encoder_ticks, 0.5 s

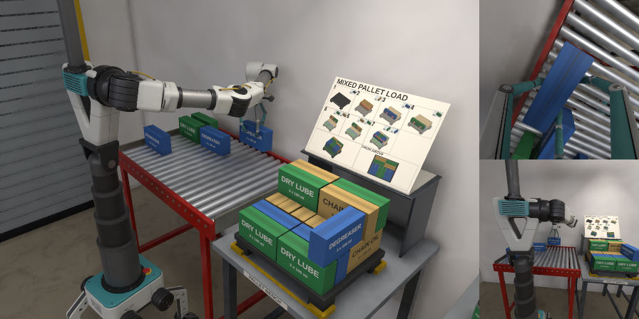R joints 75 30 -65 56 -111 95 32, 687 -208 960, 1 0 -100, -99 17 -1, 77, tips 0 -41 204, 41 23 199, -41 23 200. Torso joints 421. Base. Camera -629 -1253 1674, 67 58 -46, 65 -76 0
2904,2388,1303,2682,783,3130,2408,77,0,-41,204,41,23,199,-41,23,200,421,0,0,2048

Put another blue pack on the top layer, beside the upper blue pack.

2856,2564,1329,2951,832,3171,2562,62,0,-32,203,38,16,199,-38,17,199,421,0,0,2048
